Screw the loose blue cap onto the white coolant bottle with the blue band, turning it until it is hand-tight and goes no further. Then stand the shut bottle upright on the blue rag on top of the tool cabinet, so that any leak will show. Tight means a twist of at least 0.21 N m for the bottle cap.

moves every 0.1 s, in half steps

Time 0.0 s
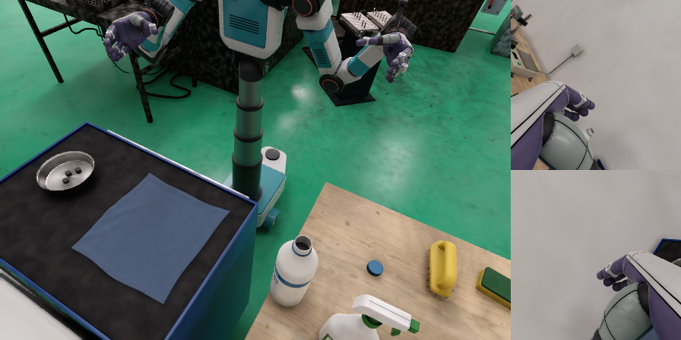C548 R429586430541490410411516457093t515490622i521603619m504605623r487605619l472601598e406646534 L577585423412495452452497588093t515510622i521397619m504395623r487394619l472399598e584654511

hold
Lt500502500i500498499m500499500
Lt500509498i500490495m500494497r500497499
Lt498518493i500480488m500485491r500494497l499494496
Lt500522487i500476482m500479485r500481488l499489492
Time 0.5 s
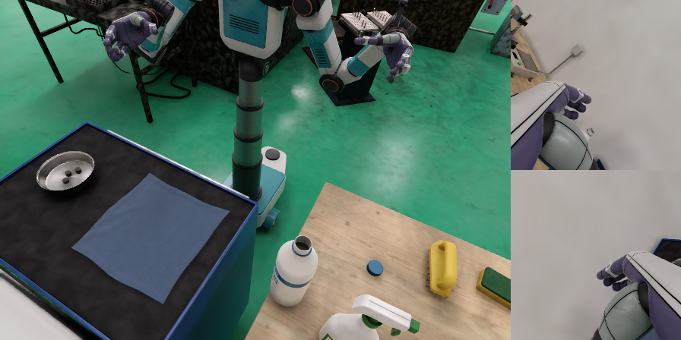C548 R429586430541490410411516457093t515490622i521603619m504605623r487605619l472601598e406646534 L577585423412495452452497588093t515519620i521386614m504388619r487391618l471397598e584654511

Lt502518486i500485486m500481485r500476482l498483485
Lt500509490m500490491r500482485l498485485
Lt500503495i500498496m500494494
Lt499501498i500498498r500497496l499496494
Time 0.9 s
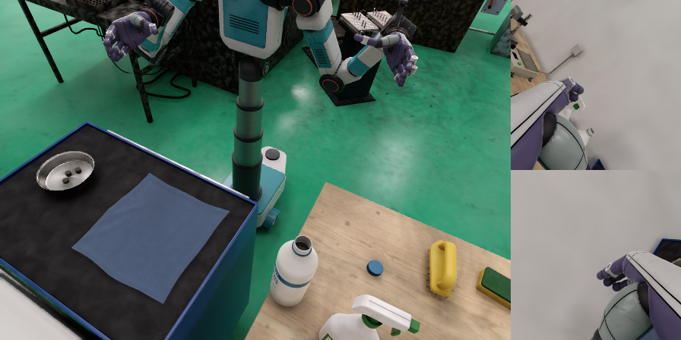C548 R429586430541490410411516457093t515490622i521603619m504605623r487605619l472601598e406646534 L577585423412495452452497588093t515536606i521371600m504370605r487368601l469379581e584654511

Ll499497495
Rt500498500i500502499
Rt500491498i500510495m500506497r500503499
Rt498483493i500518489m500515491r500509495l499506496
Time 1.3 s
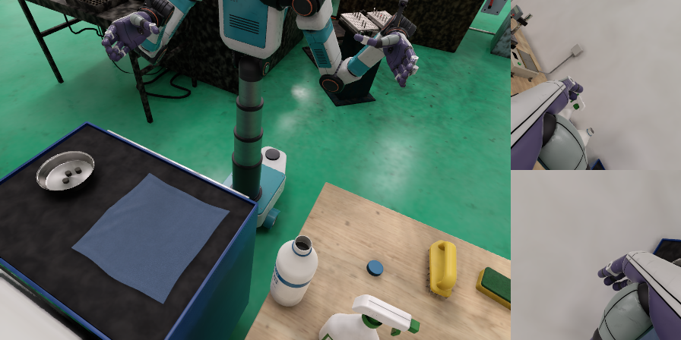C548 R429586430541490410411516457093t515484621i521610616m504609621r487607619l472602598e406646534 L577585423412495452452497588093t515537605i521369599m504368603r487367599l468376576e584654511

Rt500479488i500522484m500523485r500520487l499511492
Rt501482486m500520484r500520485l498517485
Rt499490490i500507492r500515488l498515485
Rt501496495i500504495m500505494r500505494
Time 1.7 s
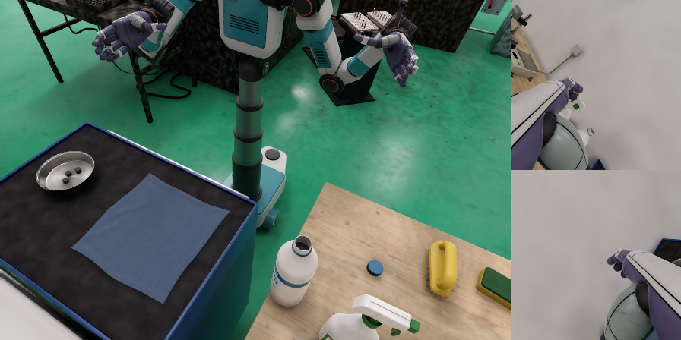C548 R429586430541490410411516457093t514464607i521628602m504631604r487629603l469620582e406646534 L577585423412495452452497588093t515537605i521369599m504368603r487367599l468376576e584654511

Rt500498497r500505495l499504494
Rl499503495 Li500501501r500501501l500501501
L500506486502498498500t500499500m500501500r500503503l501502503
L499516464504498494500t500496503i500503502m500502501r500504504l501502503
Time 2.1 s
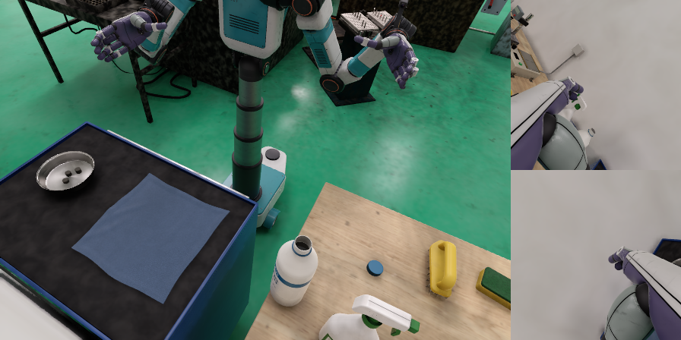C548 R429586431541490410411516457093t515463605i521630599m504632603r487633600l468624577e406646534 L577585422413496452452496587093t515537605i521370600m504368603r487368600l468377578e585654511

L490526440506496490500t500499501m500502502r500501501l500500501
L476534423508492486500t500498501m500500501r500502502l501502502
L468542413510490484500t500495504i500503503m500501501
L468548405510490482500t500498501m500503502r500502502
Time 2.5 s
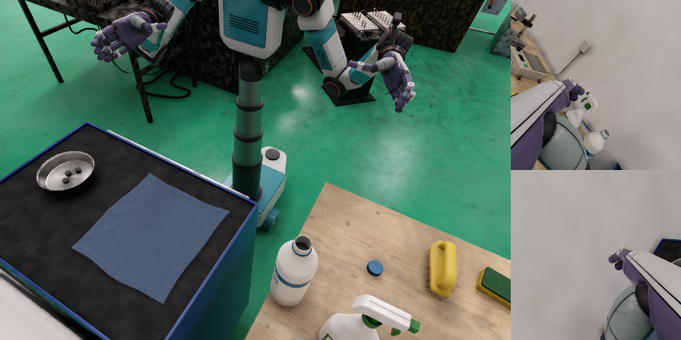C548 R429586430541490410411516458093t515463605i521630599m504632603r487633599l468624576e406646534 L572595403415509447447496585093t515532609i521374602m504370605r487371603l469379581e588653504

L473548399510490482500i500499500m500501501r500502502l500501501
L477546397512490482500t500495503i500501501m500503502r500503502l501501502
L477546397512490482500t500498501i500502502m500502502l500499499
L475546395512490482500i500502501m500500501r500502502l500501502
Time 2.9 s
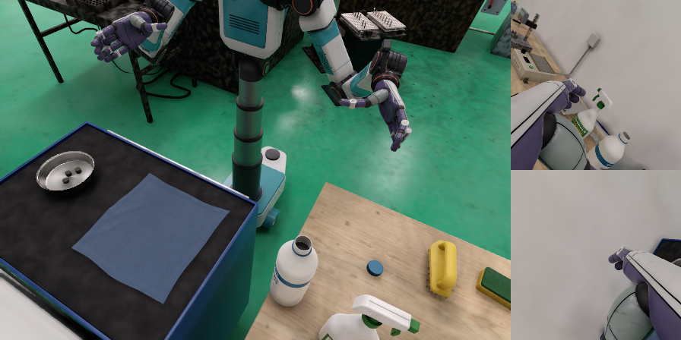C548 R429586430541490409411516458093t515463605i521630599m504632603r487633599l468624576e406646534 L566606380421525444441496581093t515530610i521375604m504373607r487374605l469380581e590651489

L475548391512490482500t500495503i500504502m500502501r500501501l501502502
L475548391513488480500t500499500i500502502m500502502r500501501l501502502
L475548393511488480500t500499500i500499500m500501500r500501501l501502502
R500498502 L475548395510490482500t500495503i500501501m500502501r500502501
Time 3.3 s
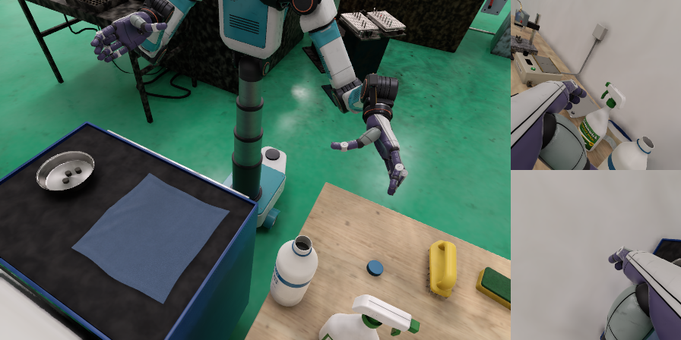C548 R429586430541490409411516458093t515463605i521630599m504632603r487633599l468624576e406646534 L561618356430541441435498576093t515528611i521376605m504374608r488376607l470382584e588648471

L473556401510490484500t500500501i500502502m500502502l500500501
L468566409508492486500t500499501i500501501m500499500r500501501l500500501
L462574427506494492500t500496502i500502501m500500501
L459578447502496496500t500502499i500501500m500502502
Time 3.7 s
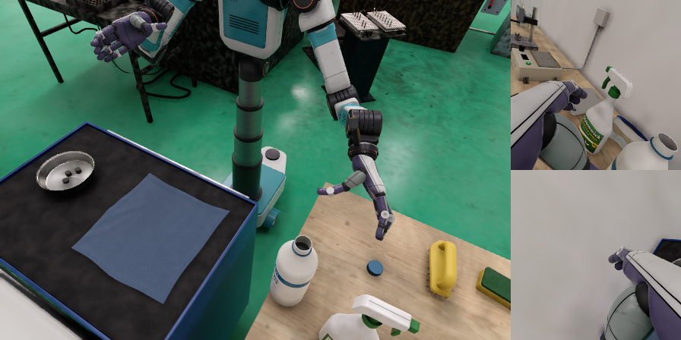C548 R429586430541490409411516458093t515463605i521630599m504632603r487633599l468624576e406646534 L553633337436550441432499573093t515524613i521379607m504375609r488377608l470383585e580646458

L465570465t500499500i500502501m500501500
L473554477t500497502i500503502m500501500
L484532490t500503499i500499500m500501501
R500500500 L494514498
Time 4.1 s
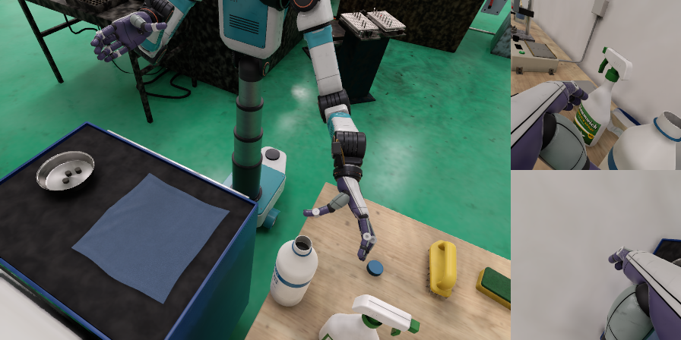C548 R429586430541490410411516457093t515463605i521630599m504632603r487633599l468624576e406646534 L548643333437550441431500573093t515525613i521380608m504377611r488377608l470383585e573649456

L500502500i500498499
hold
hold
hold
L484512500
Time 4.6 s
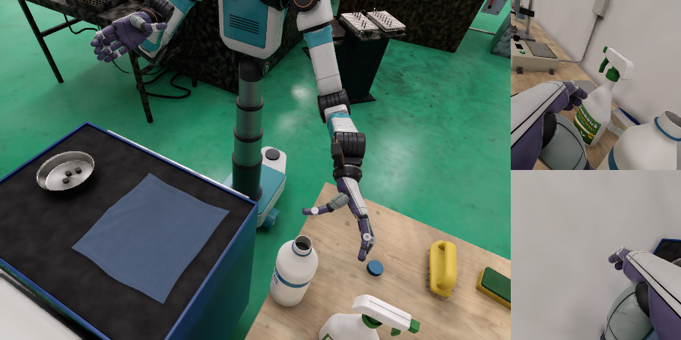C548 R429586430541490410411516457093t515463605i521630599m504632603r487633599l468624576e406646534 L548644333437550440431500573093t514528612i521379607m504377611r488377608l470383585e572649456

L466526495t501499502i500502502m500502502r500503502l501502502
L451530479t501497503i500501501m500501501
L445524463t500495503i500502501m500501500r500504503l501504504
R502498500 L451518459t500500501i500502501m500502501r500501501l500501501
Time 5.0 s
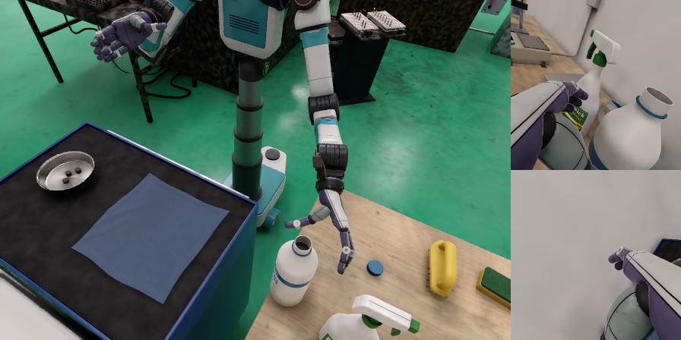C548 R429586430541490409411516458093t515463605i521630599m504632603r487633599l468624576e406646534 L537650327437550441431500573093t515525615i521381609m504379612r488381611l471386588e564650453

R502498502 L459514461t500497501i500505504m500505504r500503503l500503503
L467510465t500497501r500503502
L473506473e481486475
R500500500 L484504486t500496501i500503501m500502500e492490486
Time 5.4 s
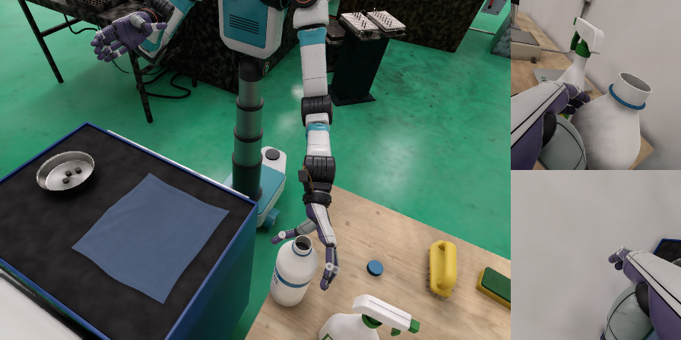C548 R429586430541490410411516458093t515463605i521630599m504632603r487633599l468624576e406646534 L530652320437550441431500573093t515522616i521385612m504383616r488383613l471388591e557647447

Lt500499500i500501500m500501500e498496496
hold
Li500500501m500500501r500501501l500502501
Lt500496502i500504503m500504503r500505503l500505504
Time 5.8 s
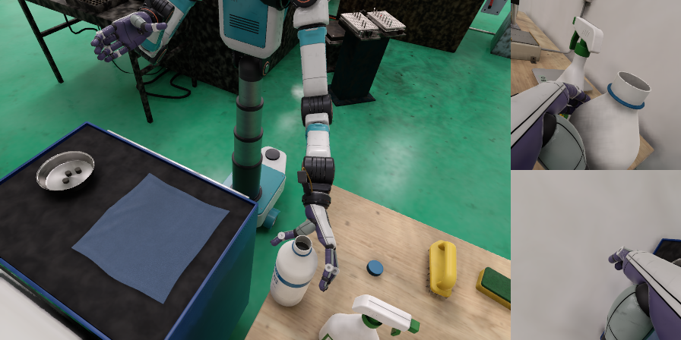C548 R429586430541490410411516457093t515463605i521630599m504632603r487633599l468624576e406646534 L530652320437550440431500573093t515520616i521386613m504384616r488384613l471389592e556646446

Lt500493504i500508505m500507505r500508505l500507506
Lt500490506i500510506m500510506r500510505l501509506
Lt500492504i500510505m500511504r500511504l501509506
Lt500494502i500510504m500511502r500511502l501508505
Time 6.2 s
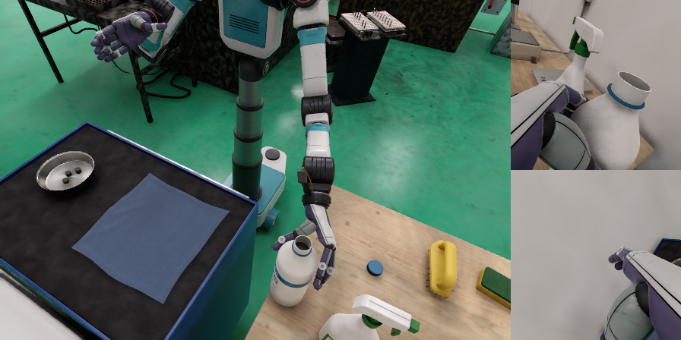C548 R429586430541490410411516457093t515463605i521630599m504632603r487633599l468624576e406646534 L530652320437550440431500573093t515510622i521398620m504397623r488397619l472400599e556646446

Lt500496500i500510503m500511500r500510501l500506503
Lt500494500i500509502m500511500r500509500l500506503
Lt500492500i500498499m500511500r500509500l500506503
Lt500493500m500505500r500503500l500502501
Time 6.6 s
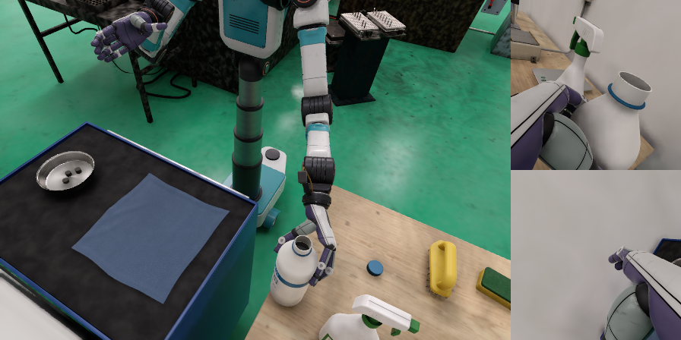C548 R429586430541490410411516457093t515463605i521630599m504632603r487633599l468624576e406646534 L530652320437550440431500573083t515504622i521405621m504408623r488408620l472407603e557646446

Lt499500500i500507501m500501500r500504500l500502501
Lt500489501i500519503m500504500r500506500l500504502
Lt501476501i500524503m500509500r500507500l500507503
Lt502464498i499522501m500511499r500503500
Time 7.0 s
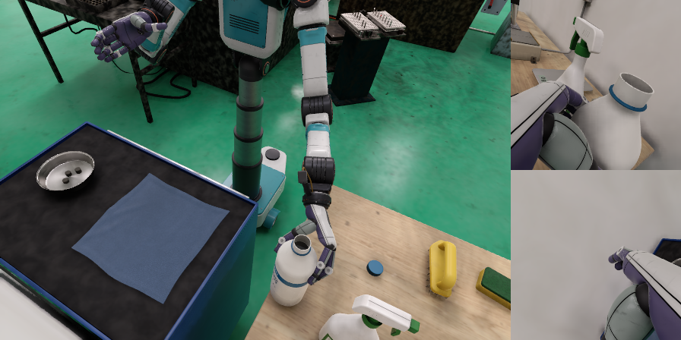C548 R430586430541490410411516457093t515463605i521630599m504632603r487633599l468624576e406646534 L530652320437550440431500573079t515504622i521410622m504411623r488412620l472413605e556646446

Lm500508500r500503500
R498500502t500501501i500498502m500498502r500497502l501499502 L498496502t502463498i499519501
R492504502504500502500t500502501i500498501m500499500 L494480504502502500500t502465498
R484508504506500504500t500505504i500497502m500498501l501498503 L492458508m500508499
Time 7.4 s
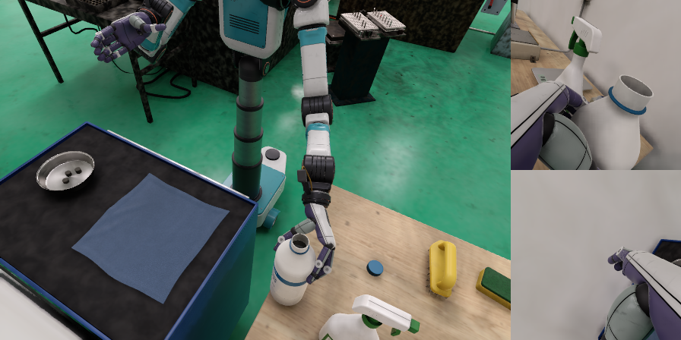C548 R428587430542492409411516458093t515464606i521629600m504631604r487630601l469623578e405646535 L529651320437551442432499573079t512504622i520409622m504411623r488412620l472415606e557646446

R480510503506500506500t500501501i500499501m500498502r500499501 L490432508498502500500
R480510505508500506500t500502502i500498502m500499502r500499501 L488412512498504500500t507465498
R480512507508500506500t500499499i500500501 L480406517498506500500
R478514507508500508500t500501500r500499501l500499501 L469408525498508500500t509465498
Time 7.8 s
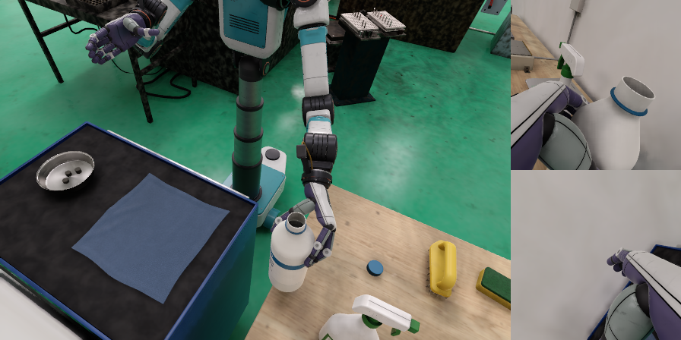C548 R424590431542499409410514458093t515466607i521627602m504630605r487629602l469622580e401643539 L526636322435550443434500575079t511504622i521409622m503411623r488411620l472415606e557644444

R472516511510500508500t500504503i500498501m500498501r500499501 L447426543500512500500
R468518515514500510500t500500499i500499501m500499501r500498502l500499501 L426446558500516500500
R466518517514500510500t500503502i500497502m500498501r500499501e463464537 L416472566500520500500e490514514
R466516515514500510500t500501500i500499501m500499501r500499501l500501499 L414488568500520502500e491518520
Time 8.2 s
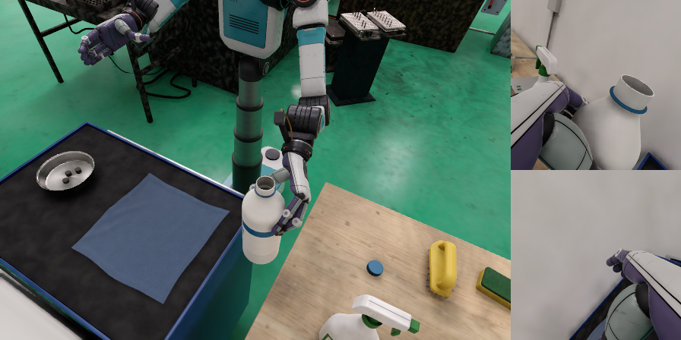C548 R417594433541510410409511460093t515467608i521626603m504628606r487628604l469621581e395637546 L511625334429550450443500582079t514504622i520409622m503411623r488412620l472415606e554645445

R468518515514500510500t500502502r500499501l501499501 L416496568500520502500
R467518519514500512500t500505503i500498501m500498501r500498502l501498502 L416494566500520500500
R467518523516500512500t500501500i500499501m500498502l500499501 L414496568500520500500
R467520523516500510500t500502501i500499501m500499500l500499502 L412496568500520500500
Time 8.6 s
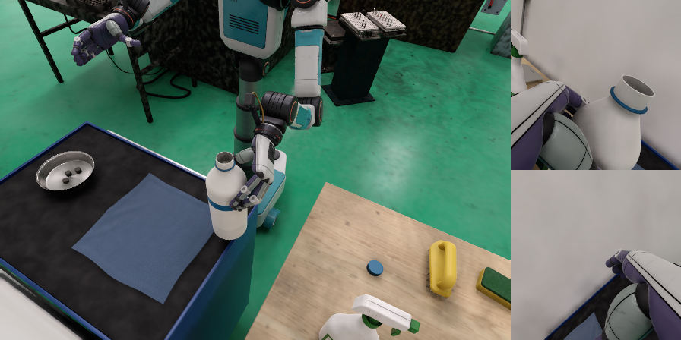C548 R409600437540526412408507461093t515471610i521624605m504626608r488626606l470620582e389629555 L489625351422550463457500590079t514504622i520409622m503411623r488412620l472415606e550650450

R469520521516500512500t500499499m500500501r500499501l499502497 L412496566500520500500e476512513
R469520519514500512500t500502501r500499501l500500501 L410496564500520500500e474508511
R472524513514500510500t500505503i500499501m500499501r500499501l501498502 L410494566502520500500e468508511
R474530507514500510500t500501500i500498502m500497502r500498501 L410492568502520502500e464506511
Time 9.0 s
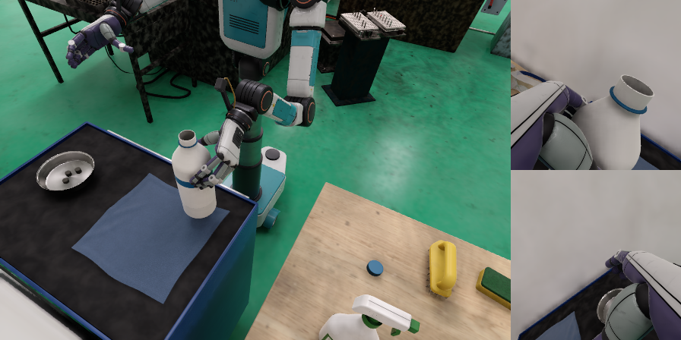C548 R403605440538537415408504461093t514473611i521624605m504626609r488625607l469620583e385621562 L471625364418550473469500595079t514504622i520409622m503411623r488412620l472415606e543652453

R476532503512500510500t500502501i500499500m500499500r500499501l501498502 L408492564500520502500e478500499
R480532501512500510500t501504503i500498501m500498501r500499501l500499501 L410492560500520500500e488492490
R484532500510500508500t501498500i500501500m500501500 L416494562500518500500e484492492
R486530498508500506500t500501500i500499501m500499500 L418494564500518500500e488490486
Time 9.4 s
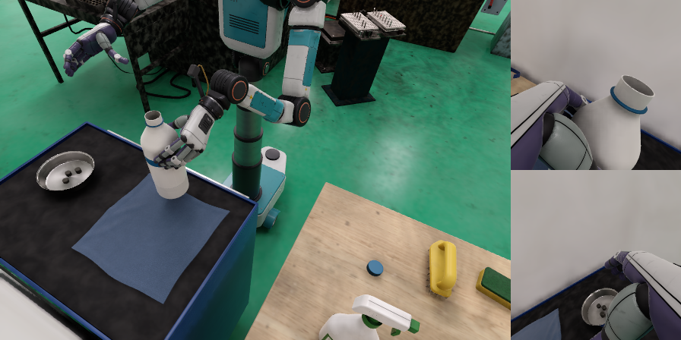C548 R398612440535547419408501461093t515476613i521622606m504624610r488624608l470618585e384618564 L451625378415550486483500599079t514504622i520409622m503411623r488412620l472415606e538652453

R494532492506500504500t500504502i500497502m500498501 L414494564500520500500e484488482
R504530484t500498499i500499501m500498502l501499501 L414494562500520500500e483482476
R509532480 L412496562502520500500e483478472
R508530482l500500501 L416494562500520500500e475478473
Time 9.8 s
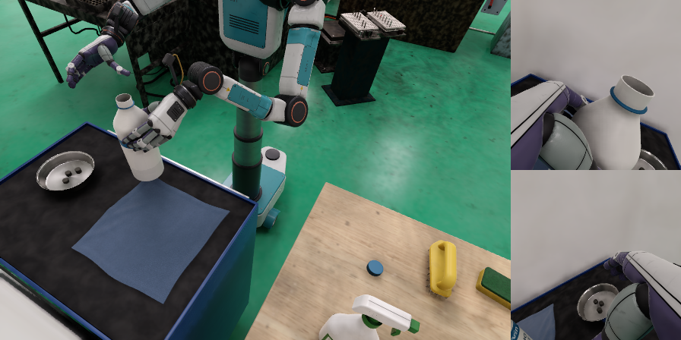C548 R398621437534550420408500461093t515473612i521621607m504623611r488623608l471617586e386623561 L428625394413550500500500600079t514504622i520409622m503411623r488412620l472415606e534648448

R508526486 L420494560500518502500e473478475
R506522488 L427498556500516502500e481470467
R506518488 L443512545500514500500e491474472
R506516490 L459526533500510500500e490490492
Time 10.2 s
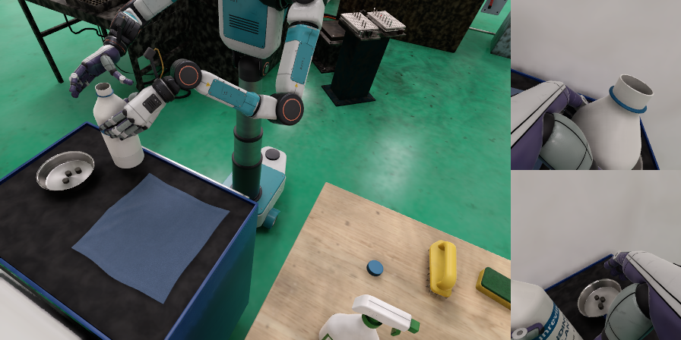C548 R399626433534549420408500461093t515472612i521621607m504623611r488623608l470617586e388627559 L413628406414550510512500599079t515504622i520409622m503411623r488412620l472415606e529643442

R506514492 L475530521500506500500
R506512494 L486526512500504500500
R504508496 L496514504
L502500502
